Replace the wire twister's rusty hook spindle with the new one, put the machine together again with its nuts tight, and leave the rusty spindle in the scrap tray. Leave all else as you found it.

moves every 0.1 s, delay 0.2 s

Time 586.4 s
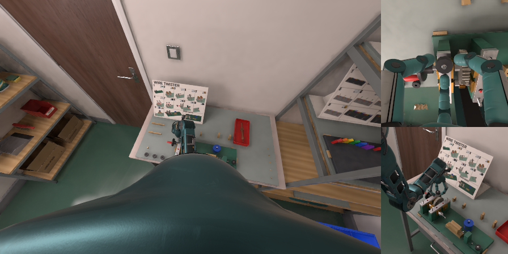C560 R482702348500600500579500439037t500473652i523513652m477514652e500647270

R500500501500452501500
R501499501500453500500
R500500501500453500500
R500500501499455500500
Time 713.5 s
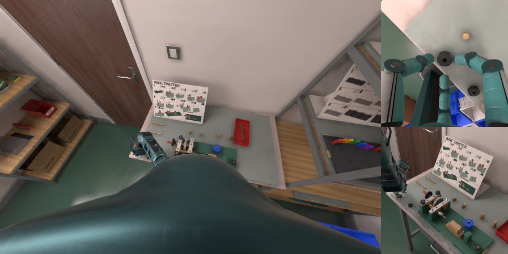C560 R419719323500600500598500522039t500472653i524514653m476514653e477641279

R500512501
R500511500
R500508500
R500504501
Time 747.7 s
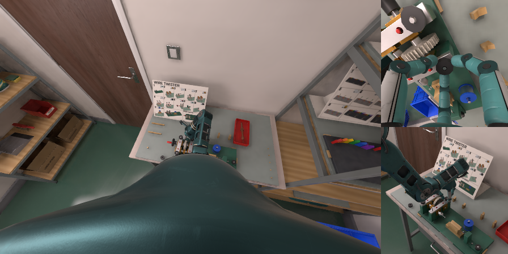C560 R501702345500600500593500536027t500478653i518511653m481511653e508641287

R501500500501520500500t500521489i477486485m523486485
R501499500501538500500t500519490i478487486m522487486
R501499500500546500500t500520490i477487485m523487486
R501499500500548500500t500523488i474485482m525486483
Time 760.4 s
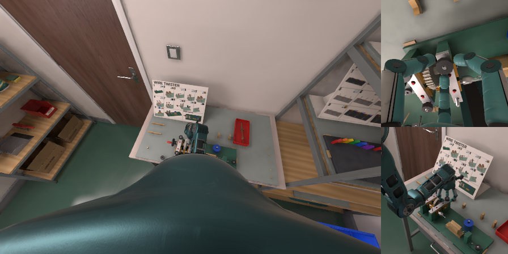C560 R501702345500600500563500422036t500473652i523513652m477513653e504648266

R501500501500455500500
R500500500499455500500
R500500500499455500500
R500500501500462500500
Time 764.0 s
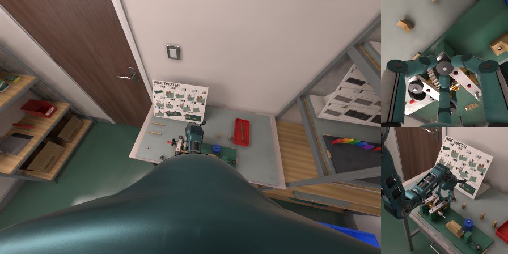C560 R502701346500600500515500401029t500477651i519511651m479512652e502649262

R500500499500472500500t500499501i502501501m499501500
R500500500500459500500t500497502i503502502m499501501
R500500500500455500500
R501501500500454500500
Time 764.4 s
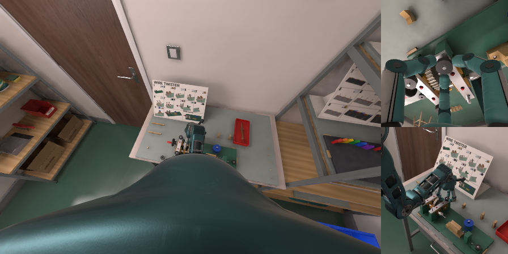C560 R502701345500600500541500409032t500476651i520512651m478513652e503648263

R501500501500454500500t500499500
R500499501500455500500
R500499500500455500500
R501500500500455500500
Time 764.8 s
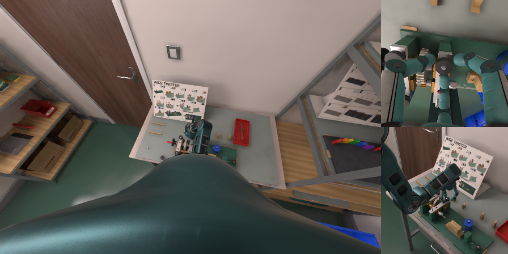C560 R502701345501600500589500455036t500473653i523513652m477513652e505647271

R500500501499455501500
R500500501499462500500
R500500501500476500500
R500501500500488500500
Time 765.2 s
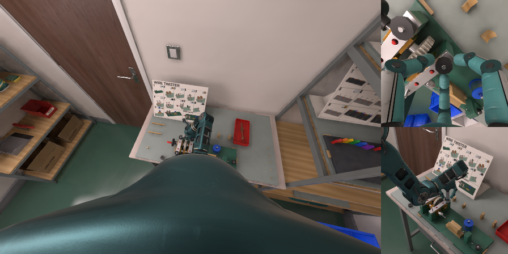C560 R502701345500600500598500520036t500473652i523513652m477513652e507643282

hold
R500500499499499500500
hold
Rt500505500i496498500m504497500
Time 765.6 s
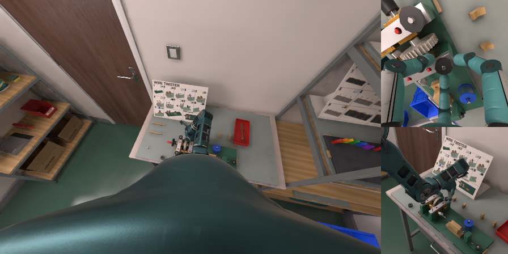C560 R502702345500600500593500536036t500473652i523513652m477513652e508641286

hold
Rt500505500i496498500m504497500
Rt500504500i496498500m504498500
Rt500509496i489494495m511493494
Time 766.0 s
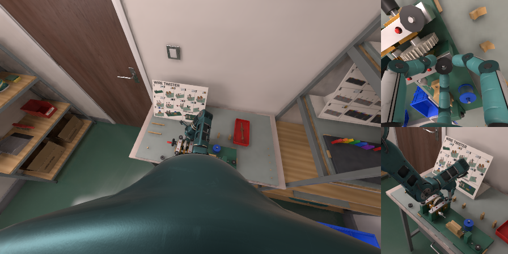C560 R502702345500600500593500536029t500477653i520511652m480511653e508641287

Rt500518491i479488487m522487486
R500500500500511500500t500520489i476486484m525485483
R501499501500530500500
R501499501501543500500
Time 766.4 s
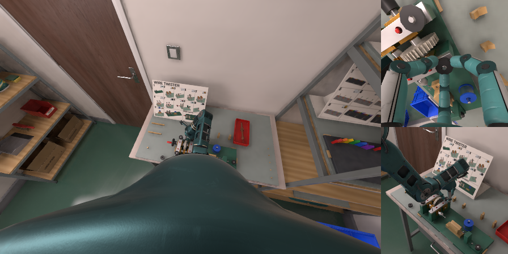C560 R502702345500600500594500535023t500480652i517510651m483510651e508641287

R501499500501547499500t500521488i474485482m526485482
R501499500500548500500t500524486i471483478m530483478
R501499501500548500500t500527483i467481474m533481474
R501499500501548499500t500529482i465480471m535480472
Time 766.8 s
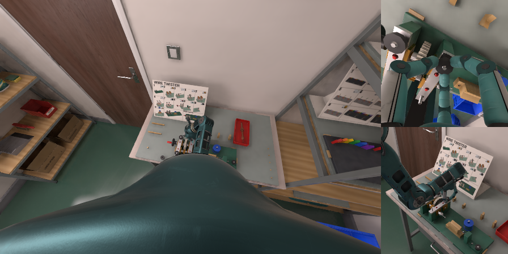C560 R502702345500600499596500473022t500480651i517510651m483510651e507645277

R501499500501548499500m535480471
R501499500501548500500t500529482i464479470m536480470
R501499500501548500500
R501498500501537499500m535480471
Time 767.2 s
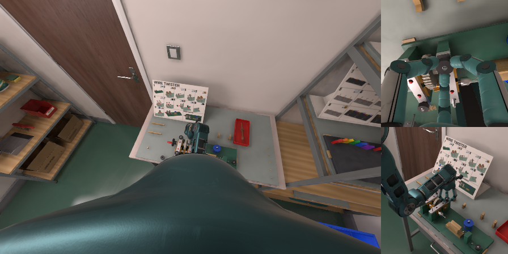C560 R502702345500600499555499416021t500481651i517510651m484509651e504648266

R501498500501517499500
R501498500500504500500t500526484i467481473m533481474
Rt500527484i466480473
Rt500528482i465480470m535480471
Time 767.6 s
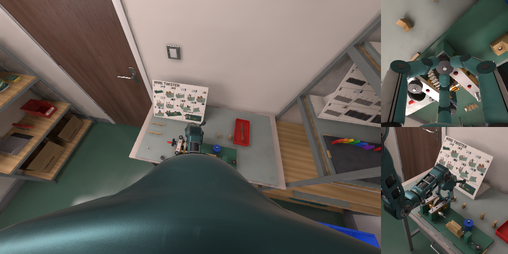C560 R502702345500600500515500401021t500481651i517510651m484509651e502649261

Rt500515492i480488488m520489488
Rt500499500i499500500m501500500
Ri501500500m499500500
Rt500499500i501501500m499500500
Rt500499499i501501499m499500499
Rt500498499i502501499m499500499
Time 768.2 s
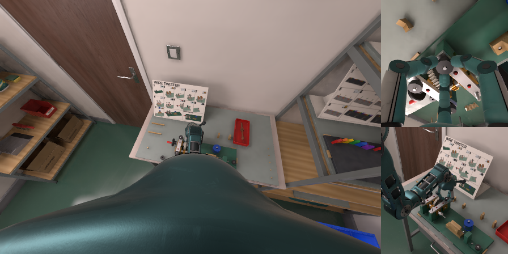C560 R502702345500600500515500401026t500479651i518511652m482511652e502649262

Rt500497500i502501500m499501499
Rt500499500
R500501500500490500500
R500501500500472500500
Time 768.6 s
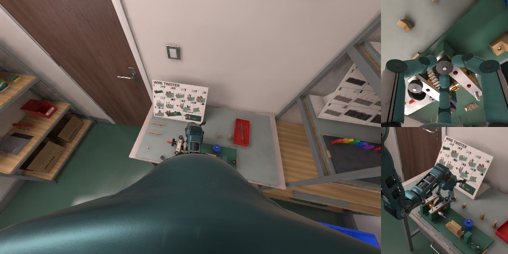C560 R502702345500600500515500401030t500477651i520512651m480512651e502649262

R500500500500459500500
R500499500500455500500t500498501i502501501m499501501
R500500500500455500500m498501501
R500500501500455500500t500497501i502501501m498501501
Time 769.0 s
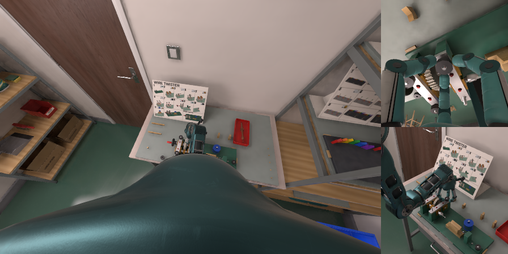C560 R502702345500600500549500413031t500477651i521512651m479512651e503648264

R500499501500454500500t500498501
R500499501500454500500i501501500m499501500
R500500501499455500500
R501500501499455500500
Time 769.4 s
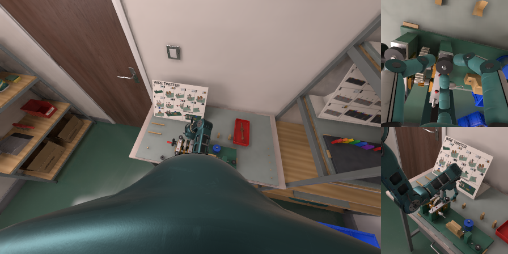C560 R501702345501600500593500463035t500474652i522513652m478513652e506646273

R500500501499462501500
R499500500499476501500
R500500500500488500500
hold
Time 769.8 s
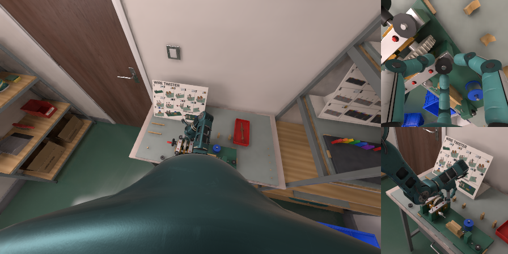C560 R501702345500600500597500526037t500473652i523513652m477513652e507642285

hold
hold
R500500500t500505500i496498500m503498500
hold
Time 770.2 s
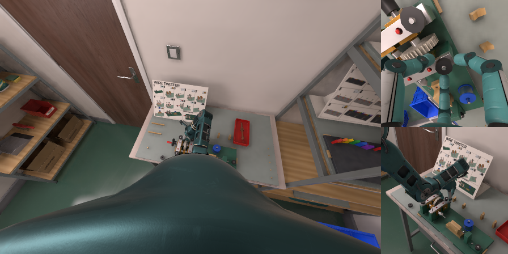C560 R501702345500600500593500536037t500473652i523513652m477513652e508641287

Rt500505500i496498500m503498500
Rt500504500i496498500m504498500
Ri496498500
Rt500501500i499499500m501500500
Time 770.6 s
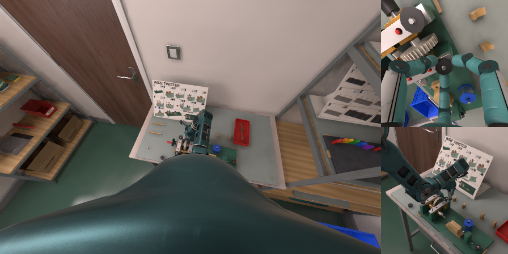C560 R501702345500600500593500536028t500478653i519511652m480512652e507641286

Rt500512494i486492492m514492492
Rt500522488i475485483m525485483
R500500500500510500500m525485484
R500499500500529500500t500518491i479488488m521488488
R500499500500543500500t500519490i478487487m522487487
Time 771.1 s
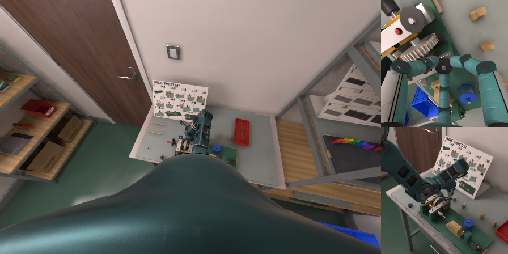C560 R501702345500600500593500536023t500480652i516509651m482510651e507641286

R500499499500548500500t500520490i478487486m523487486
R500499499500548500500t500522488i475485483m526485483
R500499499500548500500t500525486i472484480m528483481
R500499499501548499500t500527484i470482477m530482478
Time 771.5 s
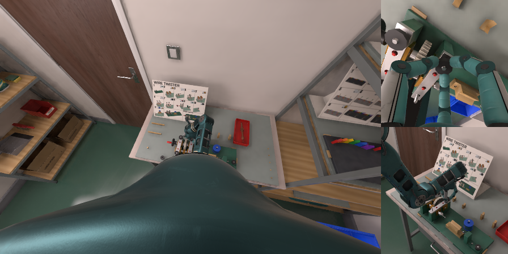C560 R501702345500600500598500482022t500481652i516509651m482510651e507645277

R500499500501548499500i470483478
R500499500500548499500m530482479
R499499500500547500500t500526485i471483479m529482479
R499499500501537500500t500514493i484491491m516490491
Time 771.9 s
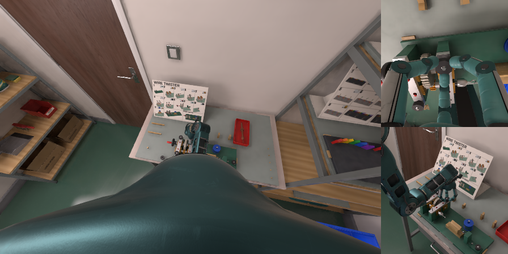C560 R502702345500600499562500421022t500481652i516509651m483510651e504648266

R499499501501518500500t500500501i499500500m501500500
Rt500499500i501500500m499500500
Rt500498500i501500500m499501500
Rt500498499i501500499m499501499
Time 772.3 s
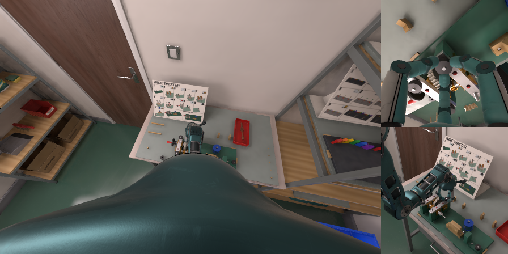C560 R502702345499600500515500401023t500480652i517510652m482510651e502649262

Rt500498499i501501499m499501499
Rt500497500i502501499m498501499
Rm498501500
hold
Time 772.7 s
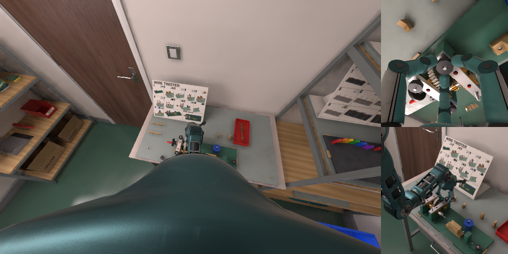C560 R502702345500600500515500401029t500477652i519511652m480512651e502649262

Rm501500500
R500500499500490500500t500499500i502501501m500500501
R501500499500472500500t500498500m499500501
R501500500500459500500i502501501
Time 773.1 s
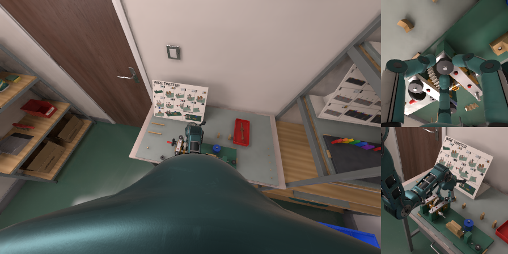C560 R502702345500600500517500401032t500475652i521512651m478512651e502649262

R500500501500455500500m499501501
R500500500500455500500i501501500
R500500501500455500500
R500500501500454500500
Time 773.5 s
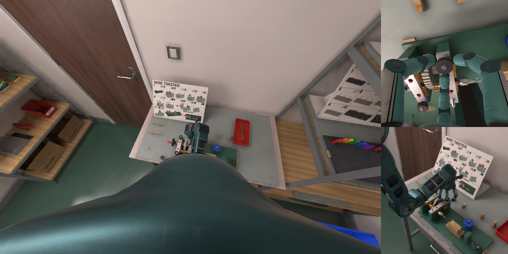C560 R501702345500600500569500428036t500474652i522513652m477513652e504648266

R500500501500454500500
R501500501500455500500
R501500500499455500500
R500500500499463500500
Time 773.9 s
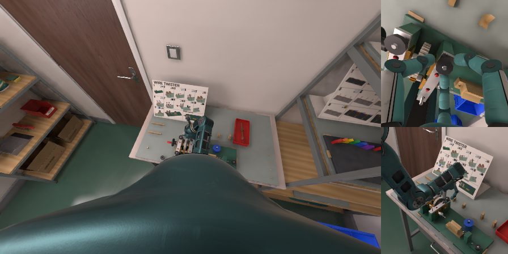C560 R501702345500600501599500488037t500474652i523513652m477513653e506645276

R499500500499476500500
R500500500499488500500
R500499500500496500500
hold
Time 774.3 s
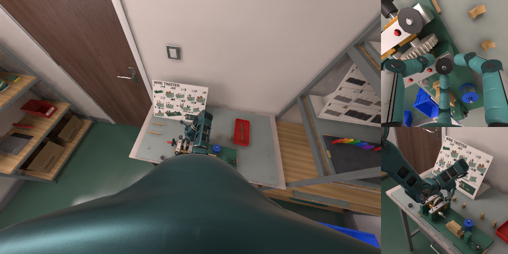C560 R501702345500600500594500534037t500474652i523513652m477513653e507641285

R500501499500500500500
Rt500504501i497498501m505497500
R500500500
Rt500504500i496498500m505497500
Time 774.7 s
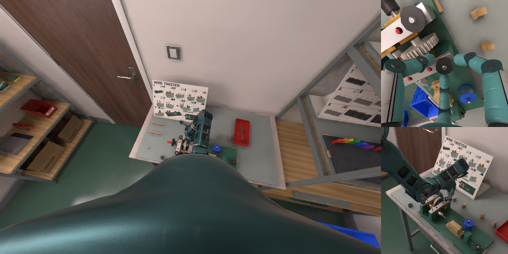C560 R501702345500600500593500536036t500474652i523513652m477513653e507641286

Rt500505500i495497500m504498500
Rt500509496i489493495m511494495
Rt500518492i478488488m522487487
Rt500519490i477487485m524486484
